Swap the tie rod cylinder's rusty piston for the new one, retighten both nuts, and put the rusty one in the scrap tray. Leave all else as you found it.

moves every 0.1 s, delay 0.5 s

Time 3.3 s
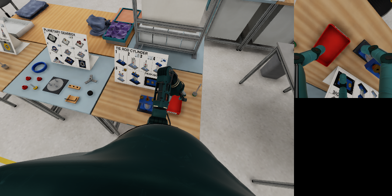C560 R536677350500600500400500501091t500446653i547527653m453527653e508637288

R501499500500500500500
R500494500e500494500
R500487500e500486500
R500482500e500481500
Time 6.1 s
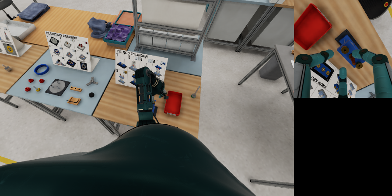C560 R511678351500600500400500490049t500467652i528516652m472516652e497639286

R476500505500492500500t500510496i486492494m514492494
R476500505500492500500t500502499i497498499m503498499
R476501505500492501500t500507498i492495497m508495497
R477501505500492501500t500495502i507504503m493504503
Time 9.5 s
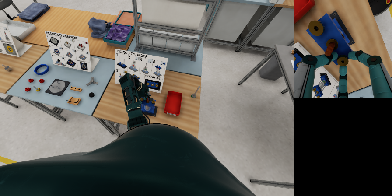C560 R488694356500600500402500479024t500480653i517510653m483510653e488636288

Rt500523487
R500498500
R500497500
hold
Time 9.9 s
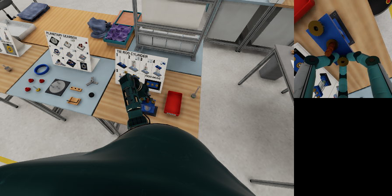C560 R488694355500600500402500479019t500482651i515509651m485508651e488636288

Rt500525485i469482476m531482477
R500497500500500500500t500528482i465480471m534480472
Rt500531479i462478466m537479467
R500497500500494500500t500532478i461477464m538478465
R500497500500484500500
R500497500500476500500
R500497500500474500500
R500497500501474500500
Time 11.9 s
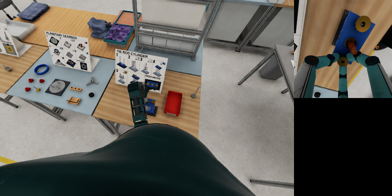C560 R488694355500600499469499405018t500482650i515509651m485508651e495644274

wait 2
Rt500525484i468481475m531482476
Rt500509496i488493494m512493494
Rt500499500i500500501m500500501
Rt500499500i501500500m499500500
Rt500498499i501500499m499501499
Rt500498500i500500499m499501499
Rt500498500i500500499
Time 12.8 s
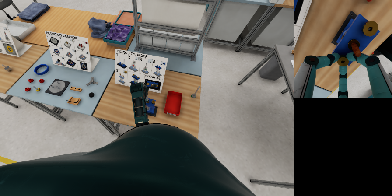C560 R488694355500600500483500402019t500482650i515509651m485509651e496644273

Rt500499500i500500499m499500499
R500501499499504500500t500501500
R500501499499522500500t500501500
R499501499499541500500
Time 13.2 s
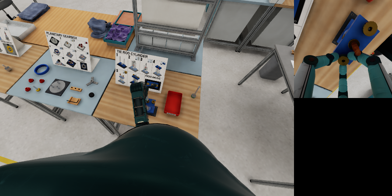C560 R488693356500600501483501402024t500480651i518511652m483510652e496644273

R499500500500551500500t500499500i501501500m499501501
R500500500500553500500
R500500501500553500500
R500499501500549499500
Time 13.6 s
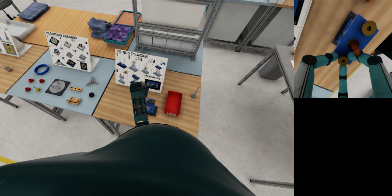C560 R488693356500600500476500403026t500479651i519511651m482510651e496644274

R500499500500531499500
Rt500499501i501501501m499501501
Rt500498501m498501501
Rt500497501i502501501
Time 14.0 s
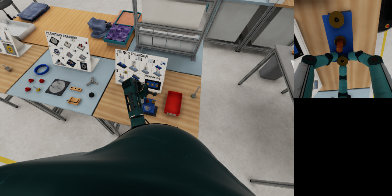C560 R489693355499600500411499454028t500478651i519511651m481511651e490639283

Rt500498501m498501500
hold
R500501501
Rt500499500
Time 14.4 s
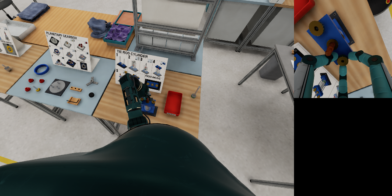C560 R488693355500600500402500479030t500477651i520512652m480511652e488636288

hold
hold
Rt500506500i496498500m504498500
Rt500510500m508495500
Rt500505500
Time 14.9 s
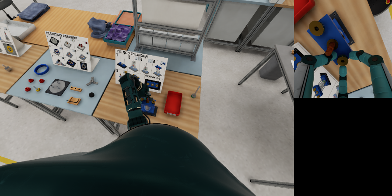C560 R488693355500600500402500479033t500475652i521512652m478512652e488636288

Rt500502500i496498500m504498500
Rt500499500i496498500m499500500
Rt500507497i493496497m508495496
Rt500519491i480488487m523487486
Rt500524487i474485481m529483480
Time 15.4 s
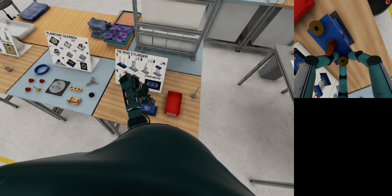C560 R488693356500600500402500479023t500481653i518510652m483510653e488636288

R500500500500492500500i475486483m527484481
R500500500500476500500t500521488i476486484m526485482
R500500500500464500500t500521489
R500500500500461500500
R500500500500461500500t500522488i474485483m527484481
R500500500500461500500t500525486i471483479m530482477
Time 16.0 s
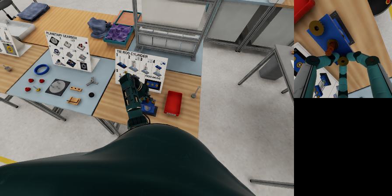C560 R488694355500600500403500475019t500482652i516509651m485509652e489637287

R500500500500460500500t500528483i469482475m533480473
R500500500500460501500i467481474m534480472
R500500500501470501500t500528482m534480472
R500500501501485500500m534480472
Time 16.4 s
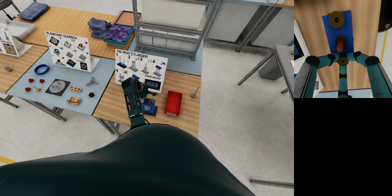C560 R488694356500600499431500427019t500482652i516509652m485509652e492641279

Rt500526484i469482476m532481475
Rt500521489i475486483m526484482
Rt500524486i471483479m530482477
Rt500513494i484491491m516490491
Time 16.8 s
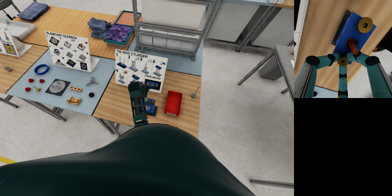C560 R488694356500600500479500402018t500483652i516509651m485508652e495644274

Rt500501500i499500500m501500500
Rt500499500i501500500m499500500
Rt500499500i501500500m499501500
Rt500498499i501500499m499501499
Rt500498499i501501499m499501499
Rt500496499i503502499m497502499
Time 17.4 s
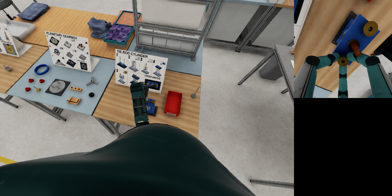C560 R488693356500600500483500401021t500482652i517510652m484509652e496644274

Rt500498500
Rm498501500
Rt500499501i501500501m498501501
R500500499500512500500t500498501m498501501
R500500499499533500500
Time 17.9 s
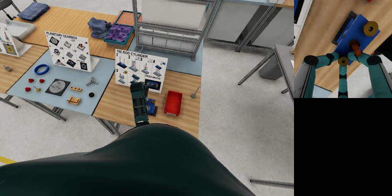C560 R488694356500600500483500402026t500479651i519511652m482510652e496644274

R500500500499548500500
R500500501500552500500t500499500i501500500
R499500501500553499500
R499500500500553499500
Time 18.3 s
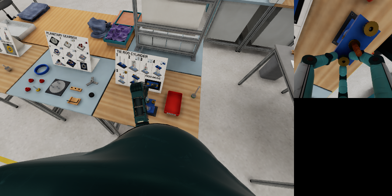C560 R488694356500600500481500402031t500477652i521512652m480512652e495644274

R500499500500541499500
R501499500500520500500
hold
R500500500
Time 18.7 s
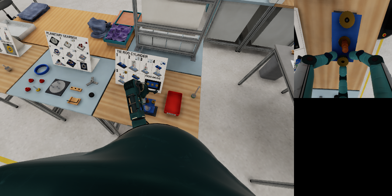C560 R489694356499600500422499437033t500475652i522512652m479512652e491640282

hold
hold
Rt500505500i496498500m504498500
Rt500510500i491495500
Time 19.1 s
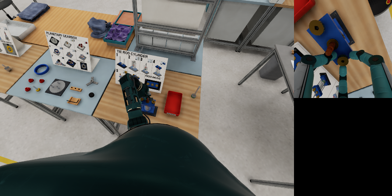C560 R489694355500600500402500480034t500475652i522513652m479512652e489636288

Rt500504500m504498500
Rt500499500i496498500m504498500
Ri501500499m504498500
Rt500501500i498499499m502499500
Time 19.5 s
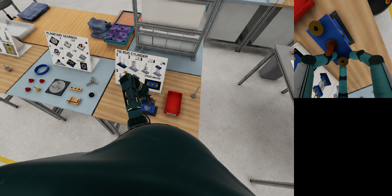C560 R488694356500600500402500480034t500475652i522513652m479512652e489636288

Rt500516493i481489489m517490490
Rt500526486i468481478m529483479
R500500500500491500500t500527485i467481475m530483476
R500499500500476500500t500524486i469482477m529484478
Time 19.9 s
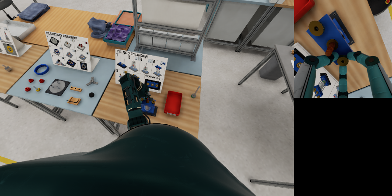C560 R488694356499600500402499479024t500479653i517510653m483510653e488636288

R500499500500465500500t500524487i469482478m528484480
R500499500500461500500t500523487m527484480
R500499500501460500500t500525486i468482476m529483478
R500499500501460500500t500528484i465480472m532482475
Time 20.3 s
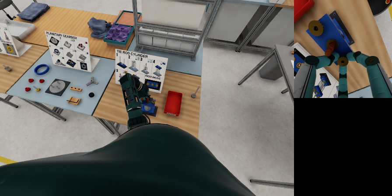C560 R488694355500600500403499474019t500482652i515509652m485508651e489637287

R500499501501461500500t500530481i462478468m535480471
R500499501500461501500t500531479i461478465m536479468
R500499501500469501500t500531480i461478466m536480469
R500499501501485500500
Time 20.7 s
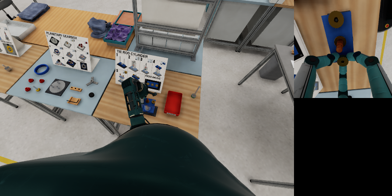C560 R488694356500600499432499427019t500482652i515509652m485508651e492641279

hold
hold
Rt500524486i468482476m529484478
Rt500509496i488493494m511494494
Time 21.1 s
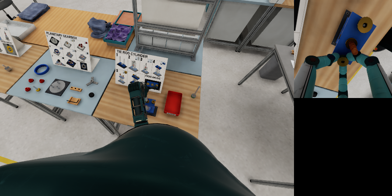C560 R488694356500600499479499402018t500482651i515509652m485508651e495644274

Rt500499500i500500501m500500501
Rt500499500i501500500m499500500
R500500501500500500500t500498500i501501500m499501500
Rt500498500i501500499m499501499
Rt500497500i501501499m498501499
Rt500499500
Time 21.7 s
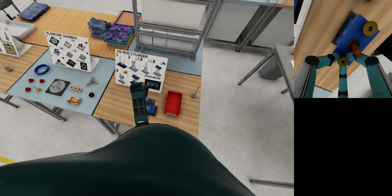C560 R488694356500600500482500402020t500482651i516509652m485509651e496644274

Ri500500499
hold
R500500499500504500500
R500500499499523500500
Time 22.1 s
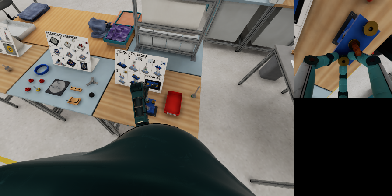C560 R488694356500600500483500402025t500479652i519511653m483510652e496644274

R500500499499543500500t500499500i502501500m499501500
R500499500500552500500m498501501
R499499501500554500500t500498501
R499499501500555499500
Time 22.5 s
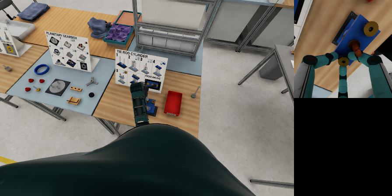C560 R488694356500600500480500402027t500478652i519511652m481511651e496644274

R500499500500551499500
R501500500500531499500t500499500
R501500500499511500500i500500501
R500499500499502500500
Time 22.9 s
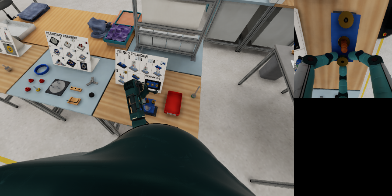C560 R488693355499600500428499431029t500478652i520512652m480511652e493642278

R500499500
Rt500503500i498499500m502499500
Rt500505500i495497499m504498500
hold
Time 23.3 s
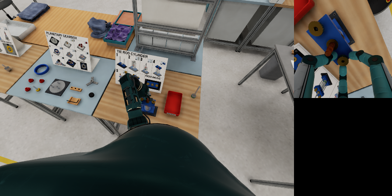C560 R489693355500600500401500483031t500476652i521512652m480512652e488636288

Rt500505500i495497500m504498500
Rt500505498i494496497m506496497
Rt500517491i479488487m521488487
R500500500500496500500t500527483i468481474m532481475
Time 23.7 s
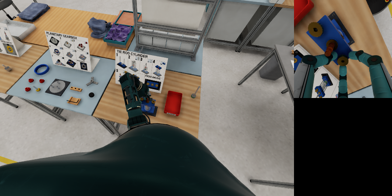C560 R488693355500600500401500483028t500478652i519511653m481511652e488636289

R499500500500477500500t500523487i472484480m528484480
R499499500500456501500t500517491i479488487m521488487
R500498500500446501500t500519490i476486485m523487485
R500498500501444500500t500522488i473484481m527485482
R500498500501444500500t500525485i470483477m530483477
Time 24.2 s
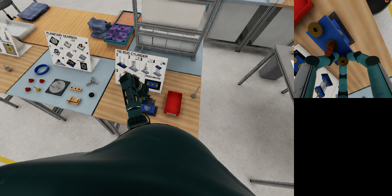C560 R488693355500600500402500482021t500481652i516509652m484509651e488636289

R500498500501448500500t500526484i469482475m531482476
R500498500501468501500i469482476
R500498500501489501500t500525485
R500498500501498500500t500523487i471483479m529483479
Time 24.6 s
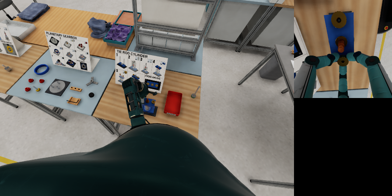C560 R488693356500600499432499427020t500482651i516509651m485509651e491641281

Rt500521489i474485482m526485482
Rt500514493i482490489m518490489
Rt500505498i493496497m506496497
Rt500499500i501500500m499500500
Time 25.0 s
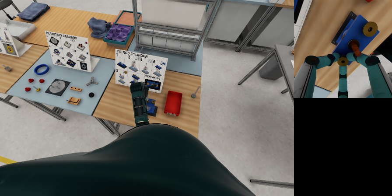C560 R488693356500600499485499401019t500482651i515509651m485509651e496644273

hold
Rt500499499i501501499m499500499
Rt500498499m499501499
Ri501500499
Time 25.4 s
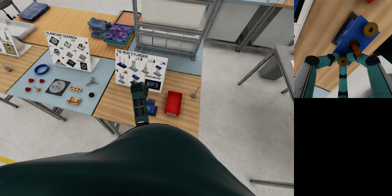C560 R488693356500600500485500401020t500482652i516509651m484509651e496644273

Rt500499500
R500500500500504500500
R500501499499523500500
R499501499499544500500
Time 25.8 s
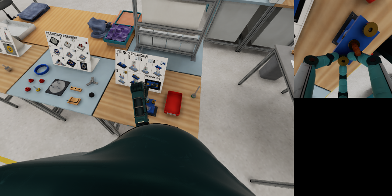C560 R488693356500600500485500401025t500480651i518511651m482510651e496644273

R499500500500554500500i501500501m500500501
R500500501500555500500
R500500501500556500500
R500500501500552499500
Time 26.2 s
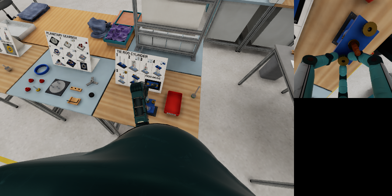C560 R488693356500600500479500402027t500479651i519511651m481511651e496644273

R500499500500532499500t500499501i501500500m499501500
Rt500498501
R500500500499502500500
Rm499501500
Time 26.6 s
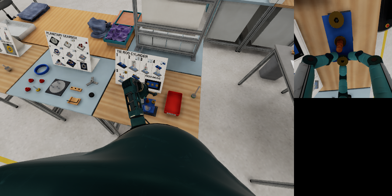C560 R489693355499600500416499446027t500478651i519511652m481511652e491641281

Rt500499500i501501500
Rt500502501i499499501m501499501
Rt500504501i497498501m503498501
Rt500505500
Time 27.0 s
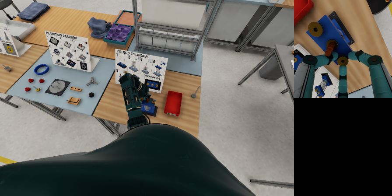C560 R488693355500600500401500483030t500477652i520512652m480511652e488636289

Rt500505500i495497500m505497500
Rt500504498i496497498m504498498
Rt500510495i488493493m511494493
R500500500500496500500t500513493i484491491m515491491
